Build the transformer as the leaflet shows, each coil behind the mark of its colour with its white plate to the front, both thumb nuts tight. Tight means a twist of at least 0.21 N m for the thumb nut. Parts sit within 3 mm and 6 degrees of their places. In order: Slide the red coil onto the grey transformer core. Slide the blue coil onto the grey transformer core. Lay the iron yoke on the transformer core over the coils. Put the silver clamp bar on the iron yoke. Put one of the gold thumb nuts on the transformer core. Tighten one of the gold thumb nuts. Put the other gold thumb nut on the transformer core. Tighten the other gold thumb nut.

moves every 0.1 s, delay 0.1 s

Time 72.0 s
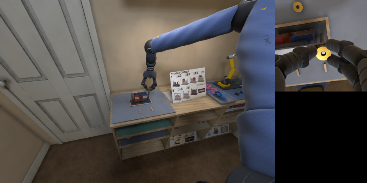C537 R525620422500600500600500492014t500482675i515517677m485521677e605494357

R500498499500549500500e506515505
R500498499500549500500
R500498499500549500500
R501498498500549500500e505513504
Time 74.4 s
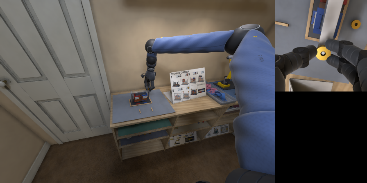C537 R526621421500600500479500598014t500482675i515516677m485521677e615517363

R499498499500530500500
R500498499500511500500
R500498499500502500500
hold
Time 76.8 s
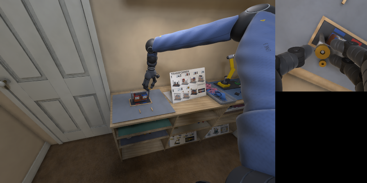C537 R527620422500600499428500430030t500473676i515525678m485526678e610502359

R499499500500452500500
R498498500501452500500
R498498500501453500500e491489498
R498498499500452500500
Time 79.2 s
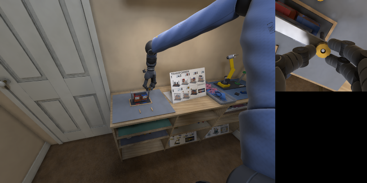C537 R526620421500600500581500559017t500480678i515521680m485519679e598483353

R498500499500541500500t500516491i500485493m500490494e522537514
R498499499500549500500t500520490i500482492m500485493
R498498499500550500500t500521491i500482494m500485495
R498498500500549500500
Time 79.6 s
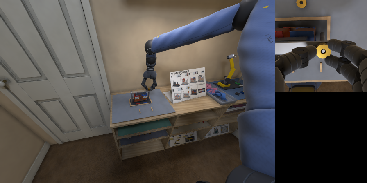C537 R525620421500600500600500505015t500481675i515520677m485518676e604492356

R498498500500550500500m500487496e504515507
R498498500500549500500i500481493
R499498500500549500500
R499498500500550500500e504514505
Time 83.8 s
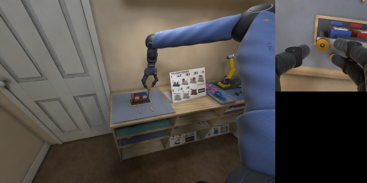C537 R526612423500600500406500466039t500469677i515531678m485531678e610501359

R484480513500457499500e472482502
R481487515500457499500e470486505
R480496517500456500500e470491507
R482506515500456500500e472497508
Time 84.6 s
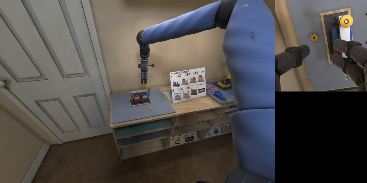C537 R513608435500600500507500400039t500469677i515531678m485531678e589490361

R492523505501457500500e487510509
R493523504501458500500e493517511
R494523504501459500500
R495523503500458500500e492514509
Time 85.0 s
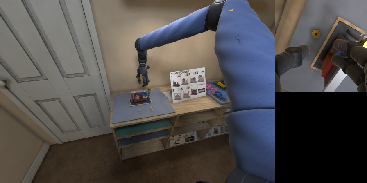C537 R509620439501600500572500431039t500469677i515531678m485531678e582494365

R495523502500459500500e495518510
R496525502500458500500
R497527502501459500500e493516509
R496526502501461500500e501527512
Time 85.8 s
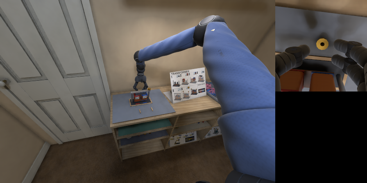C537 R507642441500600500594500534039t500469677i515531678m485530678e581512372

hold
R498498498500500500500
hold
R499500499
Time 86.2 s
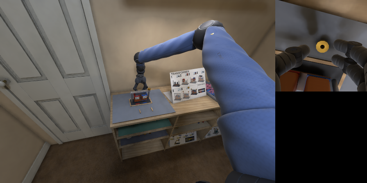C537 R506644441500600500592499540039t500469677i515531678m485530678e581513373

R500508499e504516504
R499515499500500501500e506526507
R499517499e503524507
R499513499
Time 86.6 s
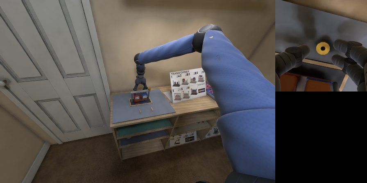C537 R506647441500600500592500540039t500469677i515531678m485530678e583517374

R499506499
hold
hold
R500499499
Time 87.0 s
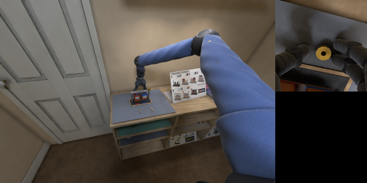C537 R506651441500600500592500540039t500468677i515531678m485530678e583521375

Rt500504500i500496500m500496500
Rt500512500i500488500m500489500
Rt500512500m500489500
Rt500511500i500488500m500488500
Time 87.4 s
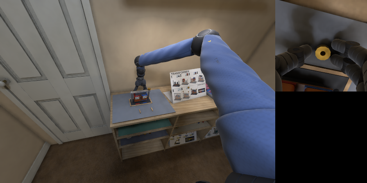C537 R506651441500600500592500540023t500477677i515522678m485524678e583521375

Rt500505500i500495500m500495500
Rt500499500i500499500m500500499
Rt500509496i500494497m500492497
Rt500518492i500488495m500485495
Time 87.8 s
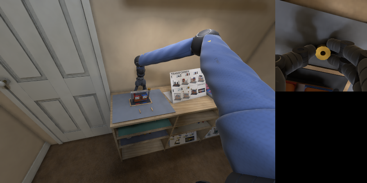C537 R506651441500600500592500540019t500479677i515519678m485523678e583521375

Rt500525489i500482493m500480493
R499498499
R499496499500500499500t500522490m500480493
R499487498500498499500i500486494m500479492
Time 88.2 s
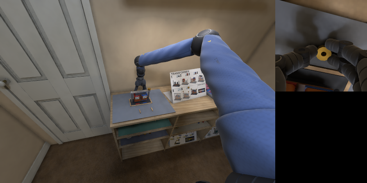C537 R506651441500600500592500540013t500483676i515515677m485522678e582520375

R497475496500495500500
R494461491500489500500
R489451485500482500500
R483448478500477500500
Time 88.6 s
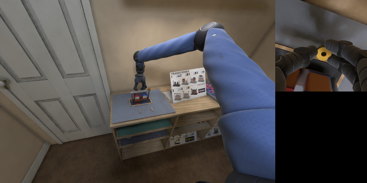C537 R505639438500600500586500551013t500483676i515515676m485522678e583514373

R480449473499475499500
R476452468499474499500
R473458465499474500500
R472471462499476500500e488475489
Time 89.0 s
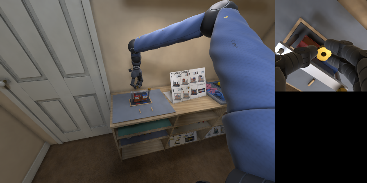C537 R496618427500600500561500579013t500483676i515515676m485522678e582498367

R473484463499479500500
R479500471499485500500
R487510482499491500500
R494509492499496500500
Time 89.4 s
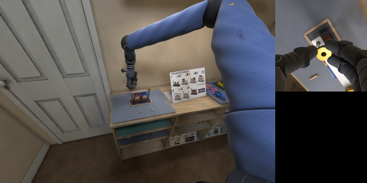C536 R487614414500600500538500593013t500483676i515515676m485522678e578490363

hold
hold
Ri500488495m500478491
hold
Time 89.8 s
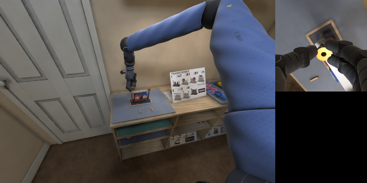C537 R486615412500600500536500593013t500483676i515515676m485522678e577491364

hold
R498500498
R498500497
R499502498
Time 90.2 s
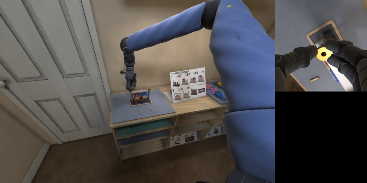C537 R485616412500600499536501593013t500483676i515515677m485522678e577491364

R499504498
R499505499
R499504499
R499503499
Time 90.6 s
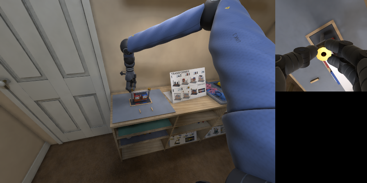C537 R485618412500600499536501593013t500483676i515515677m485522678e576492364

R499503499
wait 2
R499500499
hold
R499499499500503500500
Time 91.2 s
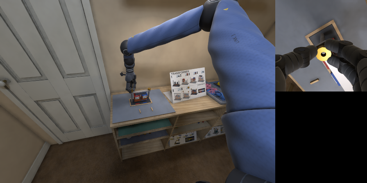C536 R485619412500600500536500593013t500483676i515515676m485521678e576493365

R499500500500520500500
R498500500500539500500
R499499500500547500500
R499500500500548500500e505516507
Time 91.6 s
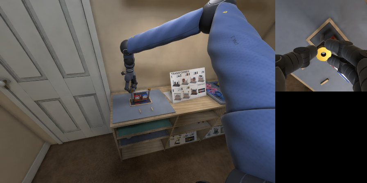C536 R485619412500600500562500579013t500483676i515515676m485522678e577496366

R499500500500549500500
R499500500500550500500
R499500499500549500500e505516506
R499499499501548500500
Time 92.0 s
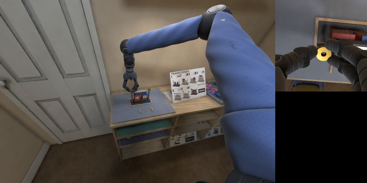C537 R485619413500600499599500516013t500483676i515515676m485522678e580502369

R499500499501549500500
R499500499500549500500
R499500498500549500500e504514505
R499500498500549500500
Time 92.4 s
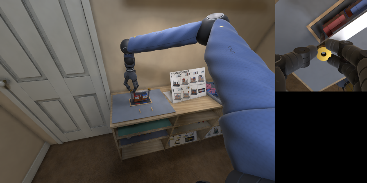C537 R485619414500600500585500447013t500483676i515516676m485522678e582508371

R499499498500549500500i500488496
R499500498500549500500e504514504
R499500497500549500500
R498499497501548500500
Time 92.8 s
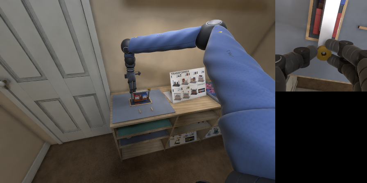C537 R486619414500600499526499403013t500483676i515516677m485522678e583513372

R498500497501547500500e501506502
R497500497500544500500e498495499
R497499497500544500500e499499500
R497500497500545500500
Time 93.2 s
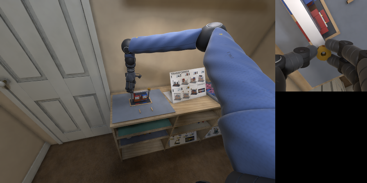C537 R487620413500600500457500410013t500482676i515516677m485521678e584514373

R497500498500546500500e501508502
R497499498500546500500e498495499
R496499498501544500500e498495499
R496500498501543500500e500505502
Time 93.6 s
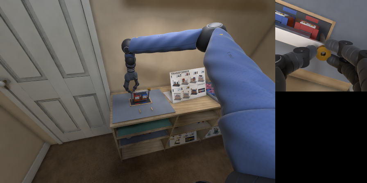C537 R487619413500600499409500458013t500482676i515515677m485521677e585514373

R496500498500544500500e501510503
R497500499500543500500e498497499
R497499499500545500500i500490497e498496499
R496499499500547500500
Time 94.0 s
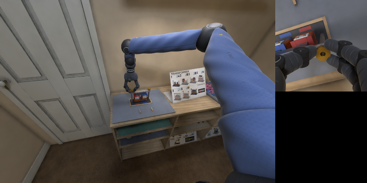C537 R487620412500600500402501522013t500481676i515515677m485520677e584514373

R496500499500547501500e502510503
R497500499501546500500e499500500
R497500499501544500500e496494499
R497500499500545500500
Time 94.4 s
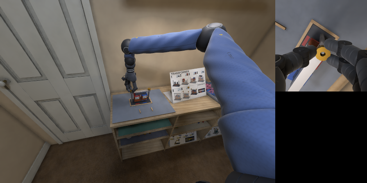C536 R486620412500600500439500579013t500481676i515514677m485520677e584514373

R497500499500547500500e500510503
R497500499500537500500
R498500499500517500500
hold
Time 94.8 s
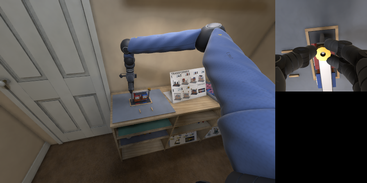C537 R485619412500600500501500600013t500482676i515514677m485521677e584516373

hold
R499498499500500500500
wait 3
R499499498500499500500t500520491i500492497m500482494e499499500
R499499498500497500500t500509497i500496499m500492498e497492498
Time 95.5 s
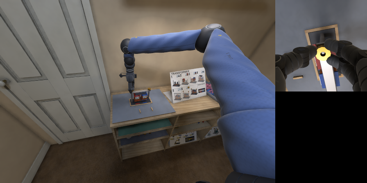C537 R485619412500600500502500600013t500482676i515515677m485521677e584516373

R499498498500493500500t500499500i500501500m500501500e497487496
R500498498500486500500t500498500i500502500m500502500e500497499
R501498499500472500500t500497500i500503500m500502500
R502498499500459500500t500496500i500503500m500503500
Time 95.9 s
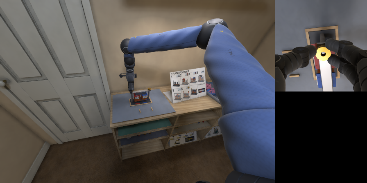C537 R486619412500600500491500600017t500480677i515517678m485523678e584512372

R502497499500453500500t500494500i500508500m500505500e498490497
R501498499500451500500t500494500i500508500m500504500
R500498499500451500500t500496500i500507500m500500499e497489496
R501499500500450500500t500499500i500503500m500498500
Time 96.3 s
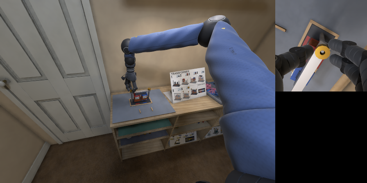C537 R486619412500600499431500572029t500474677i515523678m485527678e584508371

R501498500500452500500
R500499500500451500500i500499500e496489496
R500499500501452500500
R499498500501451500500
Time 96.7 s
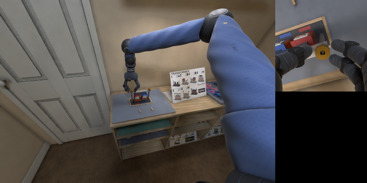C537 R487619412500600499400500496030t500473677i515526678m485526678e582501368

R499498501500451500500e493488496
R499498501500452500500
R499498500500451500500
R499499500500451500500e491488495
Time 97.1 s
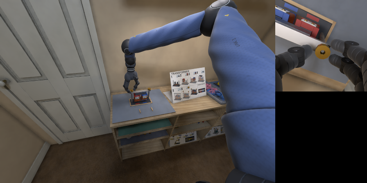C537 R487619413500600499423500437030t500473677i515526678m485525678e580497366

R498499500500451500500
R498498500501452500500
R498498500501452500500e490487495
R498499499500450500500
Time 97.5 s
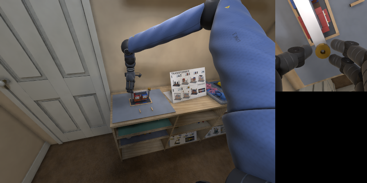C537 R487619414500600500486500401030t500473677i515526678m485525678e576491364

R497498499500449500500e487485493
R498499499500449500500
R498498498500449500500
R498499498500449500500e486486492
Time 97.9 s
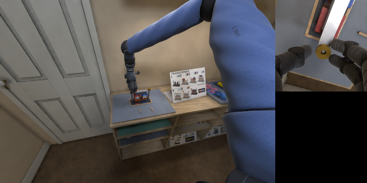C537 R486619414500600499558499418030t500473677i515526678m485525678e571483360

R498498498500449501500
R498498497500448500500
R499498497501449500500e484485491
R498499497500450500500
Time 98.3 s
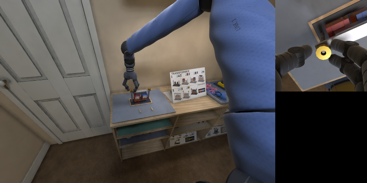C537 R485618413500600499598499483030t500473677i515526678m485525678e565476356

R499498497500451500500
R500499498500452501500
R500499498500453501500e494495496
R500500497500454500500e498501501
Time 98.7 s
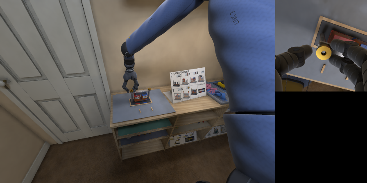C536 R486619413500600500584500555030t500473677i515526678m485525678e558470351

R500501497500456500500e500504503
R500500498500473500500
R500499498500491500500
hold
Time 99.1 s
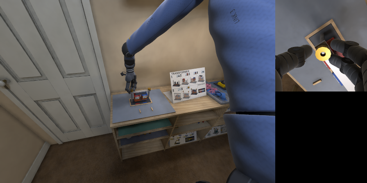C537 R486619412500600500539500592030t500473677i515526678m485525678e558469351

hold
R499498499500501500500t500504500i500496500m500496500e504507506
R499497499500502500500t500505500m500495500e507510508
R499497500500503500500t500505500i500495500m500495500e508511508
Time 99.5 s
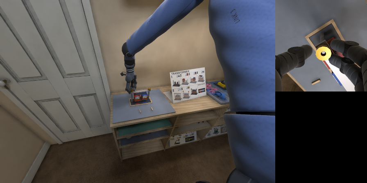C536 R486619412500600500539500592029t500473677i515525678m485525678e559470351

R499497499500507500500t500505500i500495500m500499500e511514510
R499498499500524499500t500505500i500496500e515520514
R498499500500542499500t500501500i500499500m500498499
R498499501500550500500t500508497i500495498m500490497
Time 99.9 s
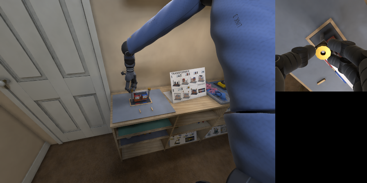C536 R486619412500600499562500578019t500480677i515520678m485523679e566477357

R499499501501551500500t500516492i500488495m500483494
R499499500501551500500t500522489i500484493m500479492
R499499500500551500500i500486495e508518511
R500498500500551500500t500521491i500486495m500479492
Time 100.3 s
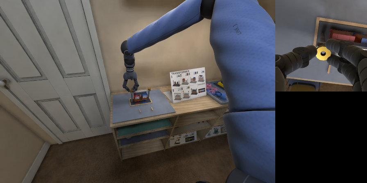C537 R485619413500600500598500521014t500482675i515517677m485521678e571483360

R500498499500550500500
R500498499500549500500
R500498499500549500500e506516508
R500498499500549500500
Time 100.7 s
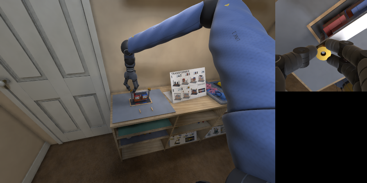C537 R486619414500600500586500448014t500482676i515516677m485521678e575491364

R500498499500549500500
R500498498500549500500e506516507
R499498498500549500500
R499498498500549500500
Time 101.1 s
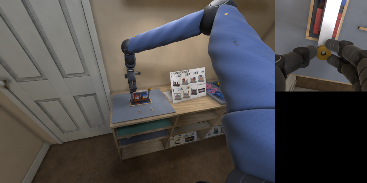C537 R486619414500600500528500404014t500482676i515516677m485521678e579497366

R499498498500549500500e505515506
R499498498500550500500
R499498497500549500500t500520491i500488496m500480493
R498498498500548500500e504516506
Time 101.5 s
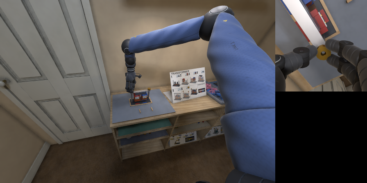C537 R487619413500600500455500411014t500482676i515516677m485521678e582503369

R498498498500548500500
R498498497500548500500e502511504
R498498498500547500500
R497498498500547500500t500519492i500489496m500481493
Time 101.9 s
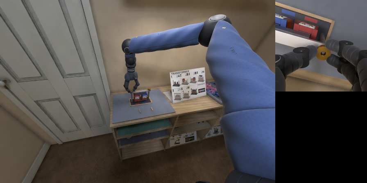C537 R487619412500600499407500463014t500482676i515516677m485521678e584508371

R497498498500547500500m500482493
R497498498500548499500t500518492e500511504
R497498498500547499500i500490496
R497498498501546500500i500491496m500483493e499503501
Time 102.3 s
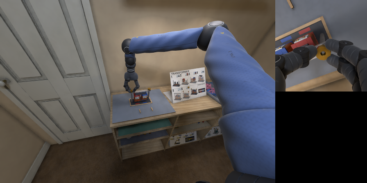C537 R487619412500600499406500534014t500482676i515516677m485521678e585513372

R498498499501545500500e498493498
R498498499500544500500
R497498499500545500500e499507503
R497498499500546500500
